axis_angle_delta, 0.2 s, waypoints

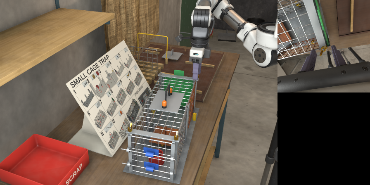R 489 175 182, 0 0 -100, 6 -100 0, 43. Base. Camera 258 1240 732, 36 -78 -51, -91 -40 -2

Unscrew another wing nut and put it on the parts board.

rotation: 0.00 0.00 -1.00 27.5
